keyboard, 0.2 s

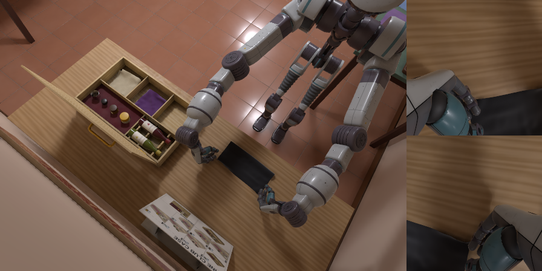R 163 1314 472, 81 51 30, -34 81 -47, 16, tips 21 40 153, 30 77 154, 6 76 154. L 420 1315 282, 5 51 86, 36 -81 46, 17, tips 22 -39 153, 30 -76 154, 6 -76 154. Base. Camera 2197, 7 91 40, 100 -8 0

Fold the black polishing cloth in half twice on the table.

R> a2 r15 s1 L> a1 r15 s2
